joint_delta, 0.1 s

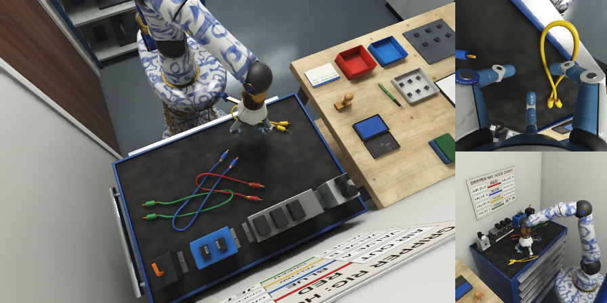R joints 26 19 54 106 -18 63 -67, 451 126 34, 1 -1 -100, -18 98 -1, 60, tips 0 -37 139, 35 21 141, -32 18 139. Torso joints 490. Base. Camera 767 -82 786, -33 13 -94, 40 92 -1

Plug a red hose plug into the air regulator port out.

R505489505482513526490498t500501500i497498499m500500500 B500500500
